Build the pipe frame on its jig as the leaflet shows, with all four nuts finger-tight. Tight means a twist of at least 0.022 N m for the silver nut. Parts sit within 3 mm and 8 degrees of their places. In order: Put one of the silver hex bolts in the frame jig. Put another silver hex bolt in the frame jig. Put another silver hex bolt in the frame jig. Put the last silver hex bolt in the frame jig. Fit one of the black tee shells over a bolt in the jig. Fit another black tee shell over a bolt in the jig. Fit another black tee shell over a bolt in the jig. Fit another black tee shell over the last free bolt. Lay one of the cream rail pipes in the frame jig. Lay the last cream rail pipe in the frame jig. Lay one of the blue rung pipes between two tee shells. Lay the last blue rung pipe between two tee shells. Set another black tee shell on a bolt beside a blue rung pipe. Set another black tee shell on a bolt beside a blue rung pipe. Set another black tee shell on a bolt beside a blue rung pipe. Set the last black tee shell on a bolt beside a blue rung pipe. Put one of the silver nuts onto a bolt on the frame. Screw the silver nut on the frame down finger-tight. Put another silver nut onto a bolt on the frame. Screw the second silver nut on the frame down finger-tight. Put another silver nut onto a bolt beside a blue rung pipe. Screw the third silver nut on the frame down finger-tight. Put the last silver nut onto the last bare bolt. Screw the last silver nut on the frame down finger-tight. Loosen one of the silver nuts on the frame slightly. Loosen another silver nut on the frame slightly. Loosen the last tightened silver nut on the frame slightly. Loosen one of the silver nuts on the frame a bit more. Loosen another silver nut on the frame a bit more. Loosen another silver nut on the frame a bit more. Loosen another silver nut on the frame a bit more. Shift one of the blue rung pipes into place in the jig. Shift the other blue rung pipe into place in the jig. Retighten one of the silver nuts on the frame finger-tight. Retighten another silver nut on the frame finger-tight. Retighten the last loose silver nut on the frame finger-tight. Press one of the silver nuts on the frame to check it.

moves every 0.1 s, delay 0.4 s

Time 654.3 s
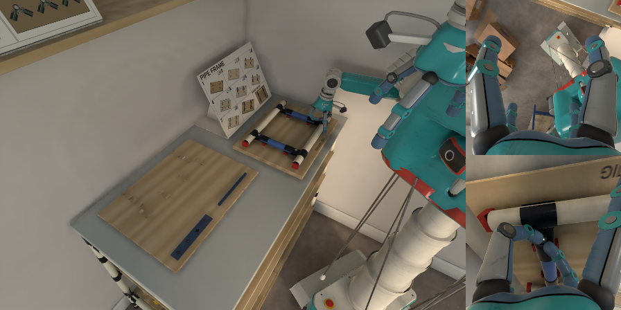C545 R594694504494600504401494491005t500491612i597500608m500509610r403500608e665640475 L562559322500600500453500588126t500573623i573500623m500427623r427500623e620539294

R501500501502463498500t500509494i496500504m500491493r504500504e500499501
R500500500503456498500t500511492i495500504m500488490r505500505e500499501
R500500500503454498500i495500504r506500505e501499500
R500500500502454498500i495500504r506500505e500501499
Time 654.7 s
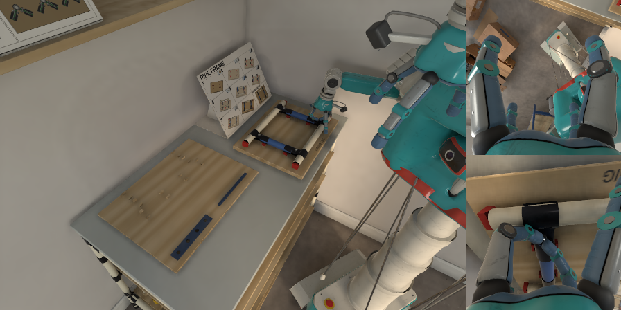C545 R594695504494600504403495476003t500491612i596500609m500507611r404500608e665639476 L562559322500600500453500588126t500573623i573500623m500427623r427500623e620539294

R500500500502454498500i495500504r506500504e500500500
R500500500503453499500i494500504r504500503e501501499
R501500500503453499500e500503497
R501500500503454498500i494500504r504500502e500501499
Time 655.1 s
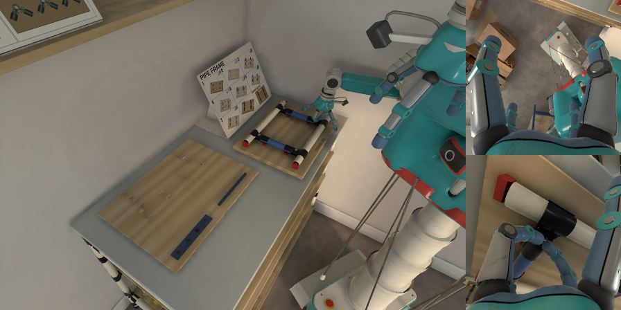C545 R594695504494600504439500421003t500491612i590500613m500507610r411500614e665639476 L562559322500600500453500588126t500573623i573500623m500427623r427500623e620539294

R501500500502458498500i494500503r502500501e499501499
R501500500501473499500
Rr503500502e500502498
R500500499i496500502r504500502
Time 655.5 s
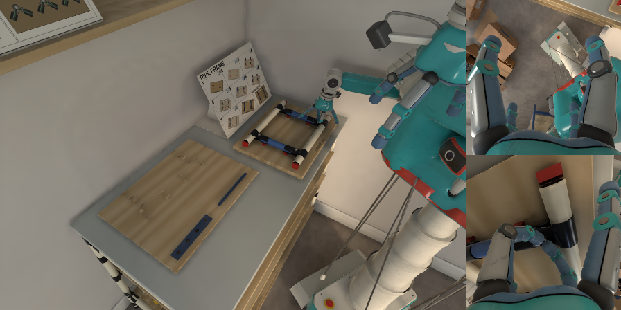C545 R594695504494600504505504400003t500492612i584500618m500507610r415500617e665639476 L562559322500600500453500588126t500573623i573500623m500427623r427500623e620539294

hold
Rt500508494m500491493r501500500
Rt500503498i501500500m500497498r498500499
R500499500t500499500i502500499m500501500r497500499
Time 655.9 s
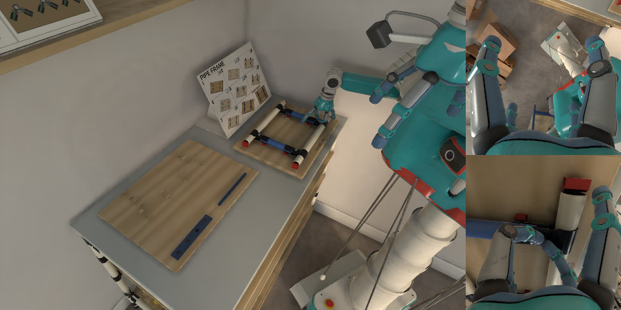C545 R595695504494600504528505404002t500492612i579500620m500507610r418500619e665640475 L562559322500600500453500588126t500573623i573500623m500427623r427500623e620539294

Rt500498500m500502500
R499498500t500496500i501500499m500504500
Rt500495500m500505500
Rt500494500i509500495m500506501r494500496
Rt500494501i511500493
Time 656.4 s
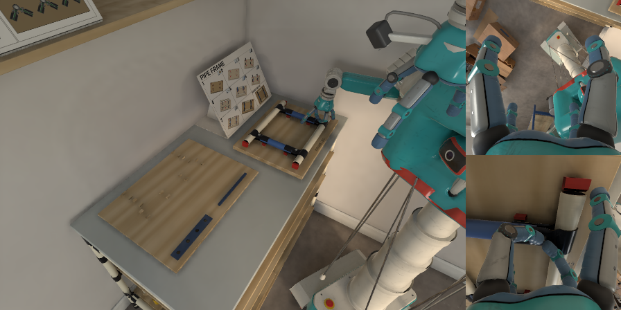C545 R595695504494600503528505404003t500491612i578500621m500508610r417500619e665640475 L562559322500600500453500588126t500573623i573500623m500427623r427500623e620539294

Rt500495501i511500493r494500496
Ri510500492r492500493
R501499500500506500500
R500498500499527501500i506500496r494500495
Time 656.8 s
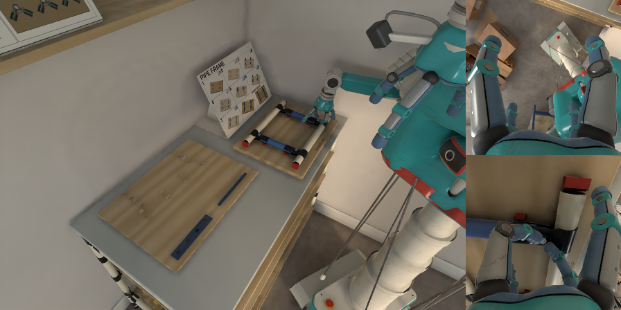C545 R594694504494600503528505404013t500487611i583500618m500513610r415500617e665640475 L562559322500600500453500588126t500573623i573500623m500427623r427500623e620539294

R500497500497547502500t500501500i503500498e491523484
R500498499496556502500t500502500r495500496
R500499499497558502500e485527479
R500498501497558502500t500502500r498500498
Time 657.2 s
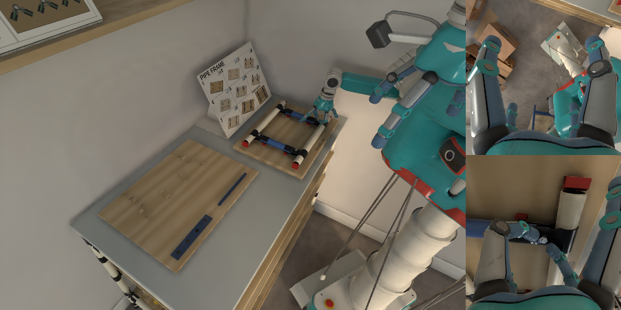C545 R595694504494600504519505402018t500483611i593500610m500514611r409500613e664642474 L562559322500600500453500588126t500573623i573500623m500427623r427500623e620539294

R500499500496558502500e486518485
R501500500496558502500e494507494
R501501500497553501500i501500499e498502498
R501500500498531501500
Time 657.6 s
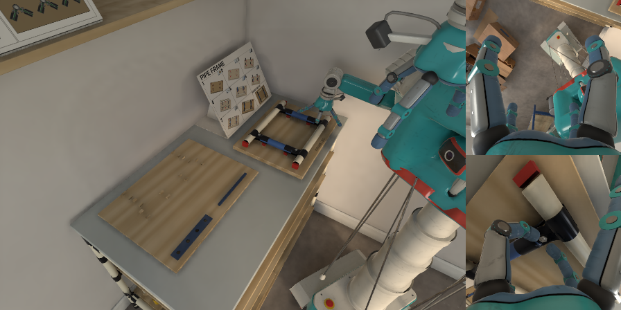C545 R594694504494600504439499421016t500485611i596500609m500515611r405500609e659653465 L562559322500600500453500588126t500573623i573500623m500427623r427500623e620539294

R500499500499510501500
Rm500500501
hold
Rt500505500m500496501
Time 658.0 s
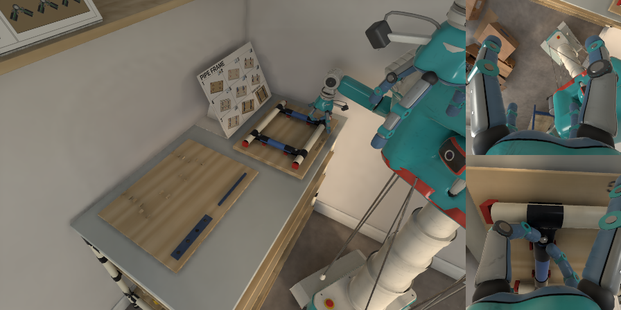C545 R594694504494600504401495488015t500486611i596500609m500514610r404500609e657656462 L562559322500600500453500588126t500573623i573500623m500427623r427500623e620539294

R500500500
R500501501t500505500m500496501
R501501501500499499500t500505500m500496501
R501500501500498499500t500500499m500496501
R500500501500498500500m500496501
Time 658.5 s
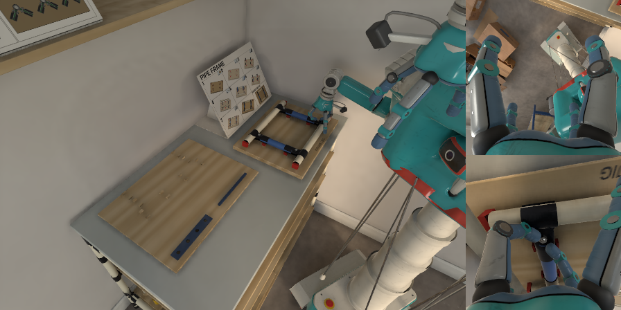C545 R594694504494600503401494492011t500488611i597500608m500512611r404500609e656656462 L562559322500600500453500588126t500573623i573500623m500427623r427500623e620539294

R500501500501494500500t500503498i499500501m500498499
R500500500502477499500t500508495i496500504m500495495r504500503
R500500501502461498500t500512493i495500504m500490492r505500504
R500500501502455498500t500511492i495500504m500488491r505500504
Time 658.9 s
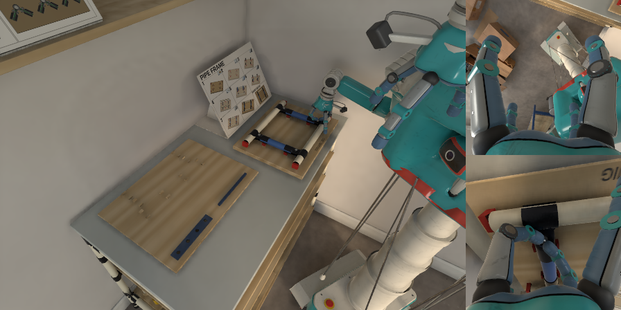C545 R595695504494600503401495490004t500491612i597500608m500508611r404500609e657655463 L562559322500600500453500588126t500573623i573500623m500427623r427500623e620539294

R500500500502454499500i495500504r505500504
R500500499502454499500i495500504r505500504e510481514
R500500499503454498500i495500504r506500504
R500500499503454498500i494500504r506500504
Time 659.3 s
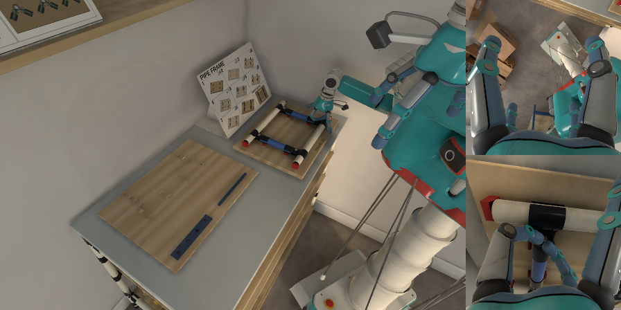C545 R595695504495600504413497451003t500492611i593500611m500508610r407500611e661649469 L562559322500600500453500588126t500573623i573500623m500427623r427500623e620539294

R500500499502454498500i495500504r506500504e504488508
R501500499502454498500m500488491r506500503e501500500
R501501499502459499500i496500502r506500503e501502498
R500501500501475499500i499500501r505500503
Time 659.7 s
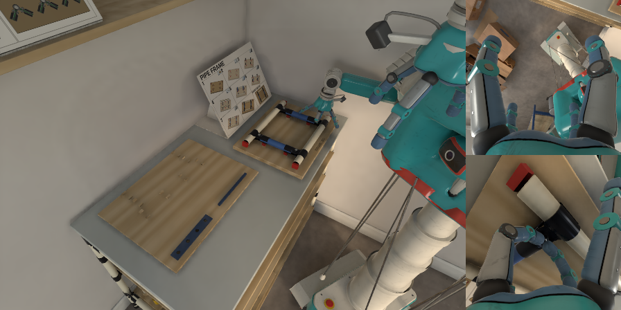C545 R594695504494600504464502407003t500492611i588500616m500508610r413500616e665639476 L562559322500600500453500588126t500573623i573500623m500427623r427500623e620539294

R500501499500491500500i499500500r505500502
Rt500508494i499500501r504500502
Rt500508495i501500499m500492495
R500499498t500493502i515500488m500509504r480500487
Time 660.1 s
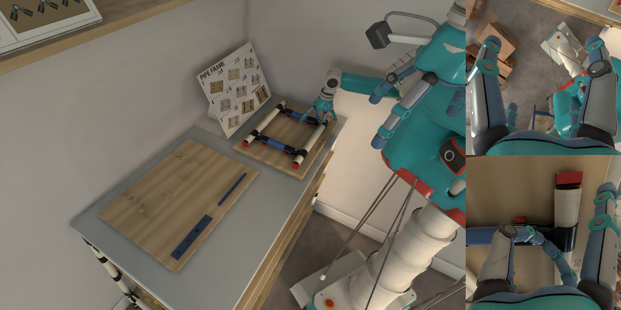C545 R595695504494600504525505403000t500493611i582500619m500505608r420500620e665639476 L562559322500600500453500588126t500573623i573500623m500427623r427500623e620539294

Rt500492502m500511504
R500498498t500492501i515500489
Rt500493501m500509503
R499498501t500494501i503500497m500507502
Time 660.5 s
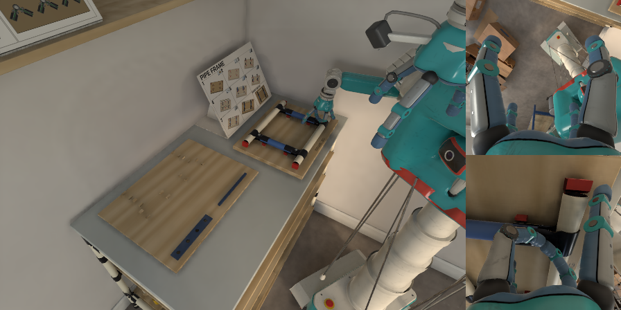C545 R594695504494600504528506404000t500494610i581500620m500504607r424500622e665638476 L562559322500600500453500588126t500573623i573500623m500427623r427500623e620539294

Rt500496501i502500499m500505502
hold
Rt500500501m500500499
Rt500505498i498500502m500492496r502500502
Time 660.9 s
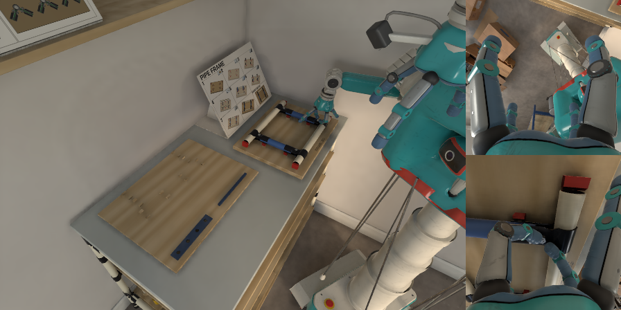C545 R595695504494600504528505404014t500486610i595500609m500513610r405500609e665638476 L562559322500600500453500588126t500573623i573500623m500427623r427500623e620539294

R500496500t500509495i496500503m500486491r505500504
R500485500499500498500t500511493i494500505m500484489
R497475502498504496500t500497502i502500498m500504503r498500498e492494512
R488474508497516496500e480501516
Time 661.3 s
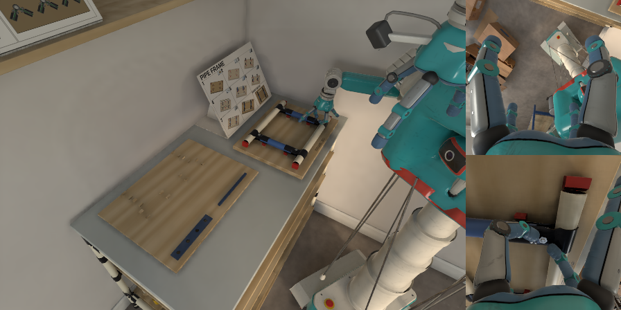C545 R594694504494600504528505404018t500484611i595500609m500516611r404500609e665638476 L562559322500600500453500588126t500573623i573500623m500427623r427500623e620539294

R478477514497530496500e468507518
R471485519497541497500
R467493522499547498500e460504520
R467497522500549497500e463492524
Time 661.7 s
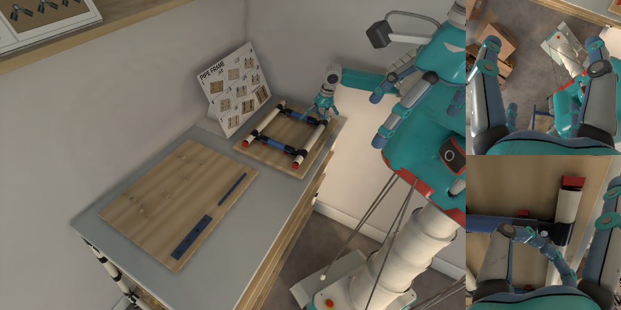C545 R593688505498600502523502403003t500490608i593500611m500507606r407500611e661637481 L562559322500600500453500588126t500573623i573500623m500427623r427500623e620539294

R467498522500549497500e464486524
R466499523501549498500e463487520
R466502523502549497500e460493514
R468506522502547497500
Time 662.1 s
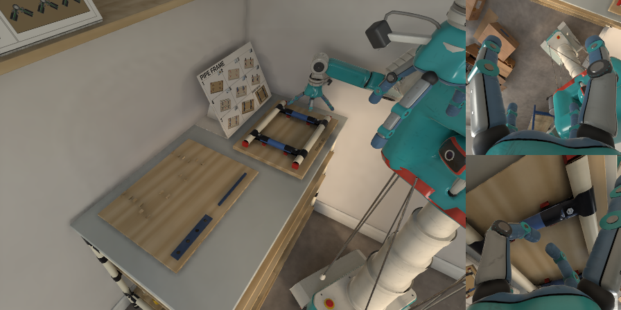C545 R580683513502600498460499408015t500485611i596500609m500514611r404500608e644638490 L562559322500600500453500588126t500573623i573500623m500427623r427500623e620539294

R472510519501541498500
R483516511501526499500
R494518505501511499500
R499511501501503500500
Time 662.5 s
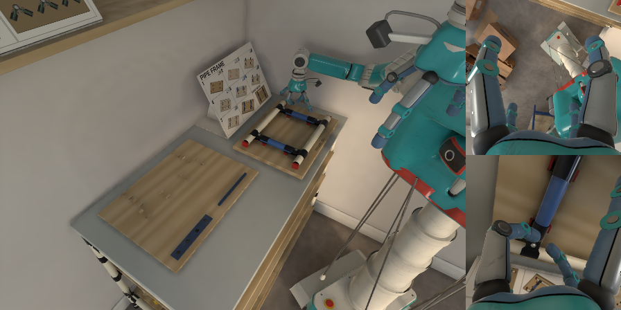C545 R565684522505600497409504460015t500485611i596500609m500514611r404500608e626635495 L562559322500600500453500588126t500573623i573500623m500427623r427500623e620539294

R500503500
hold
hold
R500505501
